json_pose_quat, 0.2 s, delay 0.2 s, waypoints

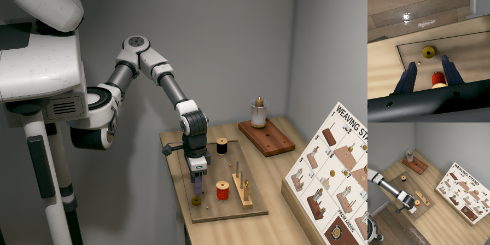R 529 -22 926, 0 0 -100, 0 100 0, 48. Base. Camera 278 -1185 1857, 16 85 -51, 98 -21 -4
{"arm": {"position": [0.529, -0.022, 0.926], "rotation": [0.001, 0.002, 1.000, 0.001], "gripper": 0.048}, "base": [0.000, 0.000, 0.000]}

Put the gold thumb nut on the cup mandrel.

{"arm": {"position": [0.529, -0.022, 0.922]}}
